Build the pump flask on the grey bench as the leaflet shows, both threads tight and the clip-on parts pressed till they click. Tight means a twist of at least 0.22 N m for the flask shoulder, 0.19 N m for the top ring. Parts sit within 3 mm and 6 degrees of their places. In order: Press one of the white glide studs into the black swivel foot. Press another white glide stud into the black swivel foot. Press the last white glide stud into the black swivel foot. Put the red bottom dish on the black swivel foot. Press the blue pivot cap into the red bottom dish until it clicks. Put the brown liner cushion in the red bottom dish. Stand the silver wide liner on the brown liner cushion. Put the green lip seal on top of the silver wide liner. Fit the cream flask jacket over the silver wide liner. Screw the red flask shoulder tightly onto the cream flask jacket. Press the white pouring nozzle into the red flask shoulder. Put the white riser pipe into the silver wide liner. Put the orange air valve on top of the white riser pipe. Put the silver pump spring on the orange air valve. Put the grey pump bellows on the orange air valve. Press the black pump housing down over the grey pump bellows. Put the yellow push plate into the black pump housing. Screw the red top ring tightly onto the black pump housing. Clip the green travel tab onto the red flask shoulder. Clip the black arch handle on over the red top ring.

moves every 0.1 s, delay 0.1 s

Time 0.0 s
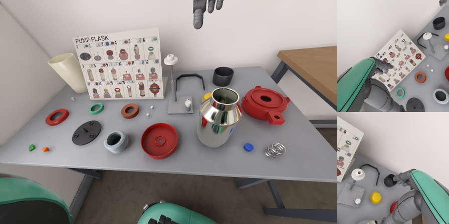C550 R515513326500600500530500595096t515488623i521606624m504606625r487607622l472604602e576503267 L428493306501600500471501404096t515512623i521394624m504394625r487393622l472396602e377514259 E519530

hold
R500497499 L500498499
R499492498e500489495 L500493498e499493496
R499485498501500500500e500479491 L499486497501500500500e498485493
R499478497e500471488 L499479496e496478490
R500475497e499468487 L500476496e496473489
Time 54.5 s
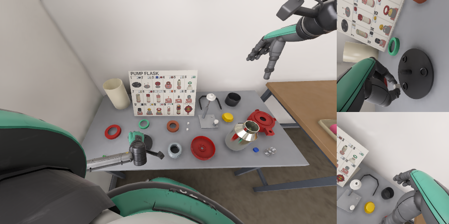C552 R577556347500600500497500600096t515488623i521606624m504606625r487607622l472604602e610552259 L449651315448585504496502400001t515466624i516444625m507455563r490457556l478458551e396583261 E519548

L500499500
hold
L500500500501500500500
L499503500502500501500
L498506499503500501500
L499508499502500501500
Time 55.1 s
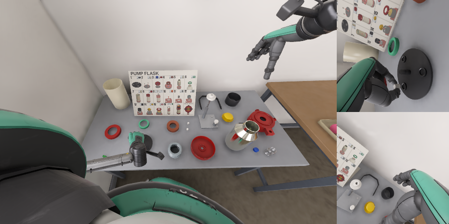C552 R577556347500600500497500600096t515488623i521606624m504606625r487607622l472604602e610552259 L449652315447585506496505400001t515466624i516444625m507455563r490457556l478458551e397583261 E519548

L500509500
L500509500
L500507500
hold
hold
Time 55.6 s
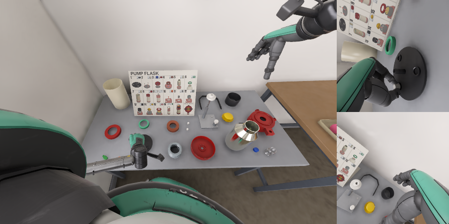C552 R577556347500600500497500600096t515488623i521606624m504606625r487607622l472604602e610552259 L449655315447584507496505400001t515466624i516444625m507455563r490457556l478458551e398585260 E519548

hold
L500499500
L499498500
L498498501
L497499502
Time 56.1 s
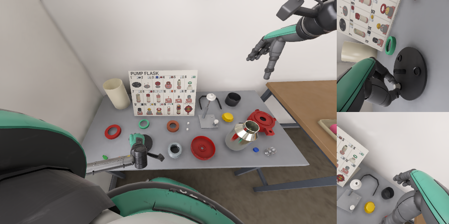C552 R577556347500600500497500600096t515488623i521606624m504606625r487607622l472604602e610552259 L448655315447584507496505400001t515466624i516444625m507455563r490457556l478458551e398584260 E519548

L497500502
L497500502
L498502501
L499503500
L500504500
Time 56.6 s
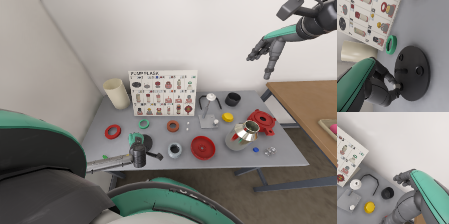C552 R577556347500600500497500600096t515488623i521606624m504606625r487607622l472604602e610552259 L447655316447584507496505400001t515466624i516444625m507455563r490457556l478458551e397584261 E519548

L500504500
L500504500
L499504500
hold
hold
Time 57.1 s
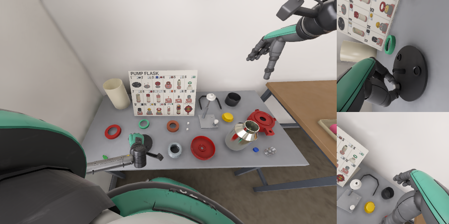C552 R577556347500600500497500600096t515488623i521606624m504606625r487607622l472604602e610552259 L447656316447584507496506400001t514466624i516444625m507455563r490457556l478458551e397584261 E519548

hold
Lt502496499i501504499
Lt500501500i500501500
Li500499500
Lt500502500i500498500
Lt501502500i500497500
Lt501503500i500497500
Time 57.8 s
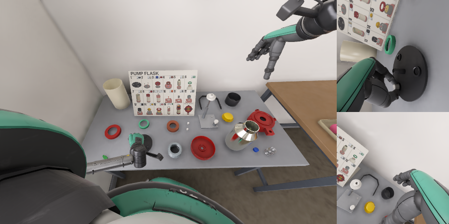C552 R577556347500600500497500600096t515488623i521606624m504606625r487607622l472604602e610552259 L447656316447584507496506400004t513467623i516443625m507455563r490457556l478458551e397584261 E519548

L500501499500500500500t501507501i499491500m500501504r500502503l500501503
Lt502509501i499489500r500503504
L500501500t502509501i498490500m500501507r500502507l501502506
Lt503509501i500498500m500500505l500501503
Li500502500m499499504r500500504l500500503
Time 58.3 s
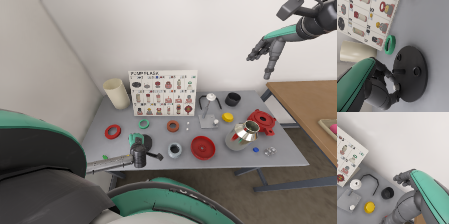C552 R577556347500600500497500600096t515488623i521606624m504606625r487607622l472604602e610552259 L447656317447584507496506400014t513472623i515431625m507456570r490460563l478460556e398584260 E519548

Lt504508502m499500502l500500502
L500498498m500500502r500500502
L499493498t505507502m500500502l501500501
L499485499m500500502l501500501
L499474500t500498500m500500502
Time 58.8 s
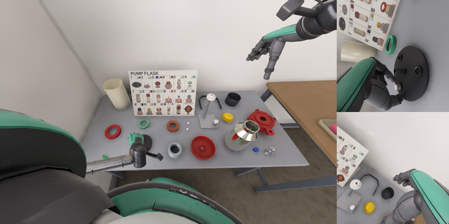C552 R577556347500600500497500600096t515488623i521606624m504606625r487607622l472604602e610552259 L447654316447584507496505400020t518480625i515434625m506456573r490460566l479460558e396583261 E519548

L500471500t498493499l500501501
L500477500
L500487500t499495499
L500494500t499498500
hold
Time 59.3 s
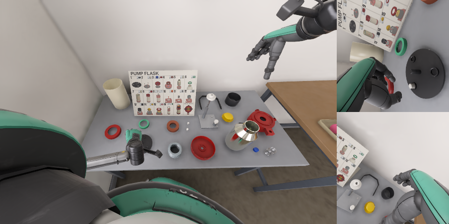C552 R577556347500600500497500600096t515488623i521606624m504606625r487607622l472604602e610552259 L447644316447584507496506400013t515473624i515434625m506456574r490460566l478461559e394580262 E519548

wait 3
Rr500498500
Ri501500500m501500500r500480501l501492504
Ri502500500r501448487l503463506
Ri502500500m502500500r502439457l507439486
Rr502461448l506448460
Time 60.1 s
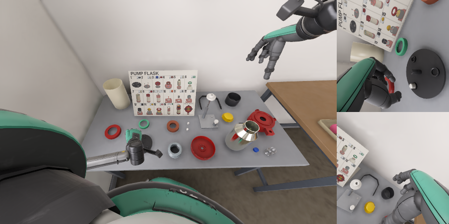C552 R577556347500600500497500600096t515488623i523606624m505606625r489552605l475563606e610552259 L447644316447584507496506400013t515472625i515434625m506456574r490460566l478461559e394580262 E519548

Rr502488463l504476457
Rr501499489l500497472
Rr500500498l500500492
R499501500i500498501r500500497l500501496
R496504500500498500500t500502501i500499501m500498500r500500498l501500498
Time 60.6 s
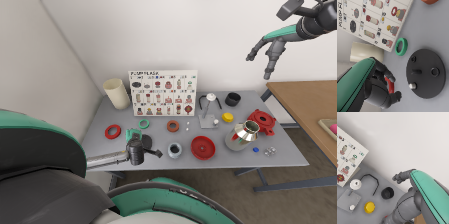C552 R577556347500600500497500600096t515488623i523605624m506606625r490540569l479538562e610552259 L447644316447584507496506400013t515472625i515434625m506456574r490460566l478461559e394580262 E519548

R490510501500495500500i500495501m500497500r500500498l500501498
R481521503500490500500t500504501i501495501m500495500
R472531504500486500500t500507501i501495500m500493500
R465538505500482500500t500507501i501495499m500490500r500500499
R461541505500481500500t500508500i500497498m500493500
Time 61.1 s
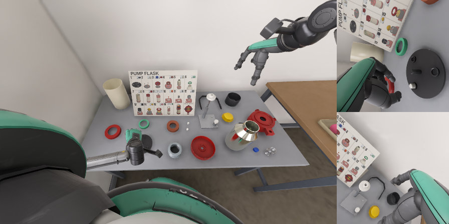C552 R568565348500600500483500598087t515495624i524594628m506599625r490540567l478539560e608556259 L447644316447584507496506400013t515472625i515434625m506456574r490460566l478461559e394580262 E519548

R460543505500480500500t500510500i500498498m500491500
R460543505500480500500t500511500i500494499m500493500
R461543505500480500500t500511500i500490500m500489500
R461543505500480500500t500511500i500489500m500488500
R463545505500480500500t500510500i500489500m500488500
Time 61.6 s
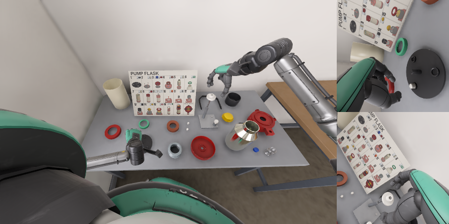C552 R548586351500600500450501587059t515510625i524584626m506584625r490540566l478539560e601565261 L447644316447584507496506400013t515472625i515434625m506456574r490460566l478461559e394580262 E519548

R465546505500480501500t500509500i500489500m500488500
R470549504501482501500t500509500i500489500m500495500
R475551503501486500500t500504500i500494500m500495500
R482555501500492500500t500503500i500497500m500496500
R488556501t500503499i500497499m500498499
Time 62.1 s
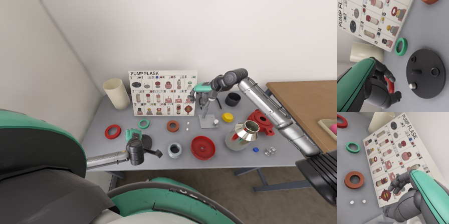C552 R532613353500600500426501567032t515522625i524569626m506570625r490540566l478539560e590575264 L447644316447584507496506400013t515472625i515434625m506456574r490460566l478461559e394580262 E519548

R494558500t500512497i499494498m500495498r500501498l501500498
R498557500501500500500t500502500i500499500m500499500r500501500l501500500
R500555500t500506499i500498500m500497500r500500499l500500499
R501549499t500496501i500503501m500502501r500500501l500500501
R501537499
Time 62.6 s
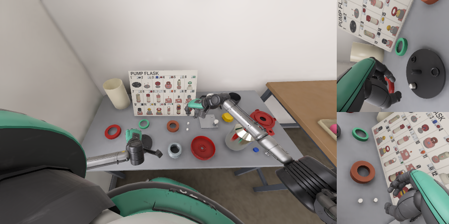C552 R530641353500600499426500567021t515530623i523566625m506567625r490540565l479539559e582582262 L447644316447584507496506400013t515472625i515434625m506456574r490460566l478461559e394580262 E519548

R501523500i500503500
R500510500
R500503500
hold
hold
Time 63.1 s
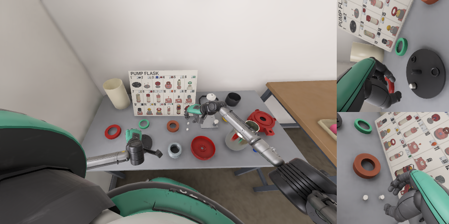C552 R530647353500600500426500567027t515526624i523568625m506568625r490540566l479539559e580584262 L447644316447584507496506400013t515472625i515434625m506456574r490460566l478461559e394580262 E519548

hold
R497503500
R495507499i500499500m500499500e498500502
R494512499
R495514500t500501500
R496517500t500504500m500499500
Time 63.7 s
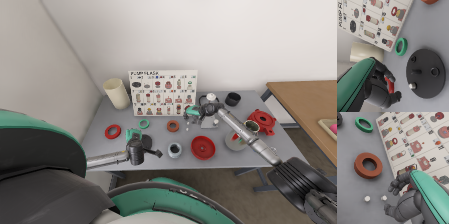C552 R528651353500600500426500567027t515526624i523568625m506568625r490540566l479539559e578584262 L447644316447584507496506400013t515472625i515434625m506456574r490460566l478461559e394580262 E519548

R498517499t500501500i500499500
R500515499t500504500i500498500m500498500
R500511499t500499500i500499500m501500500
R500506500
Rm500501500
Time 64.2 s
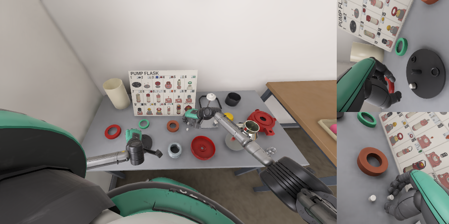C552 R528657353500600500426500567023t515528624i523566625m507567625r490540566l479539559e575585263 L447644316447584507496506400013t515472625i515434625m506456574r490460566l478461559e394580262 E519548

Rt499498500
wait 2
R501499500t499498501i501501501
R501498500
hold
R500498500t500501500
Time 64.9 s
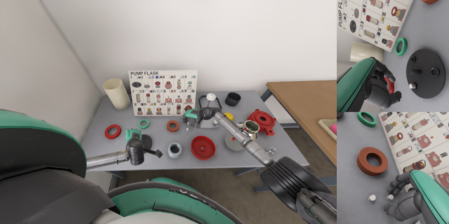C552 R528657353500600500426500567026t515526625i524567626m506567625r490540566l479539559e575585263 L447644316447584507496506400013t515472625i515434625m506456574r490460566l478461559e394580262 E519548

Rt500505499i499495499m500498500
Rt500507499i499493499m500495500
Ri500494500
Ri500496500m500495500
Rt500502500i500495500m500495500
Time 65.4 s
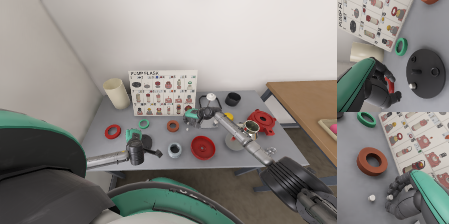C552 R528657353500600500426500567014t515532624i524561626m506563625r490540566l479539559e575585263 L447644316447584507496506400013t515472625i515434625m506456574r490460566l478461559e394580262 E519548

Rt500503500i500494500m500495500
Ri500495500m500495500
Rt500503500i500494500m500495500
Rt500499501m500495500
Rt501503499i499498499m500499499
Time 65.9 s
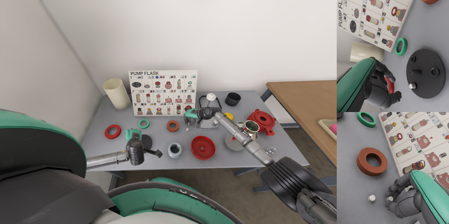C552 R528657353500600500426500567005t515533625i524553626m506555626r490540566l479539559e575585263 L447644316447584507496506400013t515472625i515434625m506456574r490460566l478461559e394580262 E519548

Rt501509497i499498498m500498498r500500497l500500498
Rt501510497
Rt501509497i499496498m500496498r500500497l501500497
Rt500508498r500500497
R500497500r500500497l501501498
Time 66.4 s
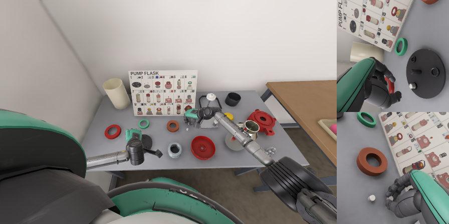C552 R528657353500600500426500567003t515536624i524553625m507556625r490540563l479540557e575585263 L447644316447584507496506400013t515472625i515434625m506456574r490460566l478461559e394580262 E519548

R500491500m499495498r500500497l500500498
R500485500
R499483500i499496499r500501497l500500498
R499487500
Rr500501498l500501498
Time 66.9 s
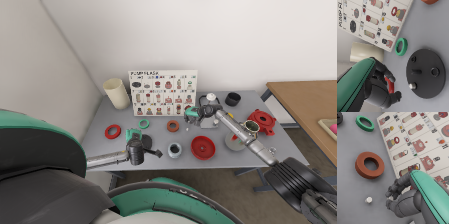C552 R528651353500600500426500567003t515536624i524553625m506556625r490541558l479540554e578584262 L447644316447584507496506400013t515472625i515434625m506456574r490460566l478461559e394580262 E519548

hold
Rr499501498l500501498
R500499500
L500499501
L503496505500500499500
L507492511500500497500
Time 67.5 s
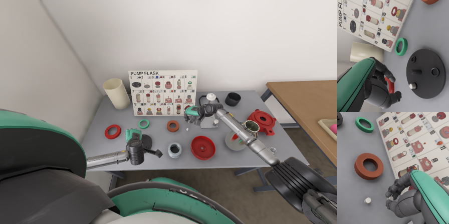C552 R528651353500600500426500567003t515536624i524553625m506556625r490542556l478541551e578584262 L447644316447584507496506400013t515472625i515434625m506456574r490460566l478461559e394580262 E519548

L514485521499500494500e504501512
L519479531499501491500e506502516
L524472539499501489500e509505519
R499500499 L526470541498501488500e513507519
R496495497 L527468542498500487500e516507521
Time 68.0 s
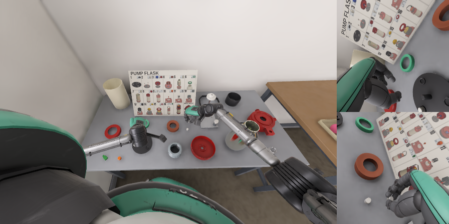C552 R528650352500600500426500567003t515536624i524553625m506556625r490542556l478541551e578584262 L458633332460592505496504400013t515472625i515434625m506456574r490460566l478461559e398582269 E519548

R490490494 L527468542498500486500e517507522
R480483487 L526468542498501486500
R471477482 L526467542498501487500
R463474477 L526467542499501487500
R457475473 L526468541499500487500
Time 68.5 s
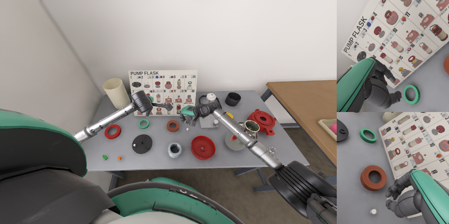C552 R519643347500600500426500567003t515536624i524553625m506556625r490542556l478541551e580585260 L470619351480598502496501400012t515472625i515434625m506456574r490460566l478461559e406585279 E519548

R453480470501500500500 L524470539499500487500
R452486470 L522473535499500489500
R451492470 L516480527499501491500
R450498469e481509498 L511487517500501494500
R450503468 L505493508
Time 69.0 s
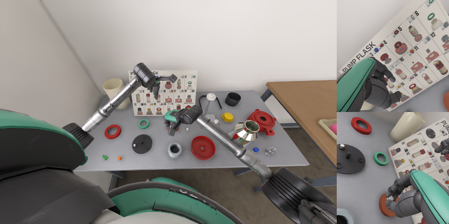C552 R493635330500600501426499567003t515536624i524553625m506556625r490542556l478541551e574590257 L482606369499600500496500400012t515472625i515434625m506456574r490460566l478461559e419586292 E519548

R451508468
R452514469
R454520471
R459525474501500499500
R466526478
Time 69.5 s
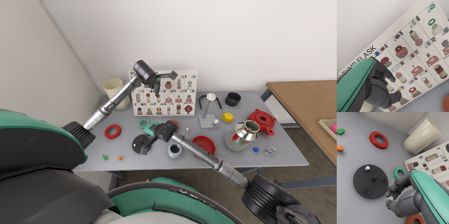C552 R472642316500600501426499567003t515536624i524553625m506556625r490542556l478541551e563595254 L482605369500600500496500400012t515472625i515434625m506456574r490460566l478461559e420586292 E519548

R479523486
R491518494
R499510499
hold
L500500500
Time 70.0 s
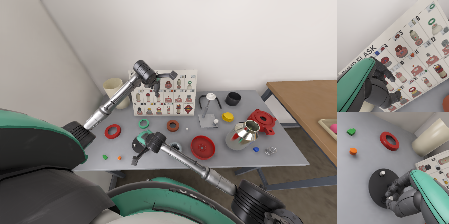C552 R465651312501600502426499567003t515536624i524553625m506556625r490542556l478541551e555597251 L482605369500600500496500400012t515472625i515434625m506456574r490460566l478461559e420586292 E519548

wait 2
R499502498500500501500
R498505497500500502500
R498508497
R499508499
R499508499
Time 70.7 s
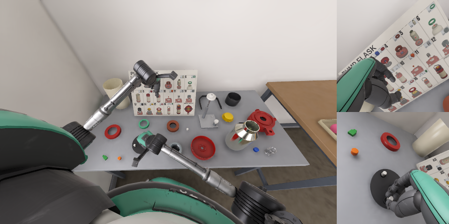C552 R464652311499600502426498567003t515536624i524553625m506556625r490542556l478541551e555598250 L482605369500600500496500400012t515472625i515434625m506456574r490460566l478461559e420586292 E519548

R499507500
hold
R501503500
R501503499500500500500
Rt499508497i500498499m500497499r500501500
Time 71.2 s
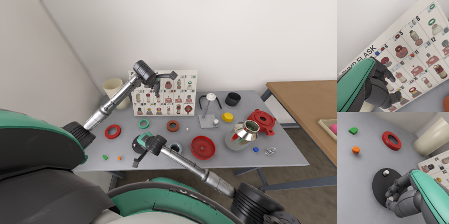C552 R464654311499600502426498567003t515535624i524552625m506555624r490542556l478541551e555598249 L482605369500600501496501400012t515472625i515434625m506456574r490460566l478461559e420586292 E519548

hold
R501502500t500504499i500499500m500499500
R501501500t500500501i499500500m500499500r500499500
R501500500t500499500i499501500m500501500
Rt500499500i500502500m500502500
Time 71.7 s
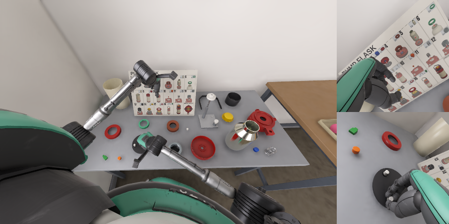C552 R464654311499600503426497567005t515534625i524552625m506555624r490542556l478541551e555598249 L482605369500600501496500400012t515472625i515434625m506456574r490460566l478461559e420586292 E519548

R501497500t500498499i500503500m500503500
R500492500t500497500i500503500m500503500
R500483500t500493500i500512500m500509501r500500503l500500502
R500474500t500495500i500510500r500499504l500499503
R500471500t501498500r500499507l501498506
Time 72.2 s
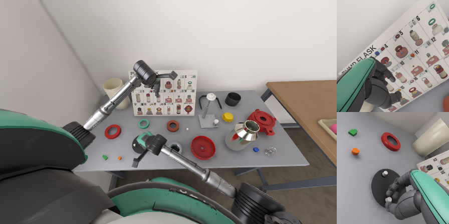C552 R464650311499600502426498567018t514529624i524561625m506562625r490541558l478541552e556598250 L482605369500600500496500400012t515472625i515434625m506456574r490460566l478461559e420586292 E519548

R500477500l500499504e504496507
R500486500i500501500r500500502l500500502
Rr500500502l500500502
Rm501500500r500500502
hold
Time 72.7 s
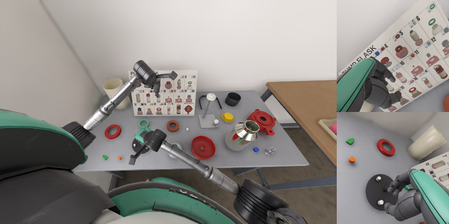C552 R464642311499600502426498567022t515528624i524566625m506566625r490540563l478540557e557597252 L482605369500600501496500400012t515472625i515434625m506456574r490460566l478461559e420586292 E519548

Rr500500502l501500501
R501499501
R506499503500502500500l500500501
R513500506500505500500t500499500m500501500
R525500512500510500500
R537500518500514500500i500501500
